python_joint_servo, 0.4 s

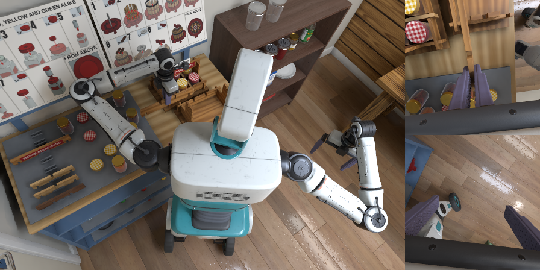R joints -60 56 82 132 -91 113 -140, 191 -484 1008, 0 0 -100, -50 -86 0, 128. L joints 102 53 -91 114 100 -95 6, 406 226 1038, -1 0 -100, -82 -57 0, 8. Torso joints 403. Base. Camera -311 116 2054, 48 -5 -88, 4 -100 8
right.servo_j([-1.051, 0.978, 1.432, 2.309, -1.583, 1.980, -2.450])
right.gripper.move(0.128)
left.servo_j([1.772, 0.930, -1.584, 1.997, 1.745, -1.663, 0.106])
left.gripper.move(0.008)
torso.move(0.403)
base.move(0.000, 0.000, 0.000)

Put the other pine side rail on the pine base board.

right.servo_j([-1.050, 0.978, 1.436, 2.308, -1.579, 1.983, -2.451])
left.servo_j([1.772, 0.636, -1.590, 1.857, 1.754, -1.620, 0.256])
left.gripper.move(0.000)
torso.move(0.402)
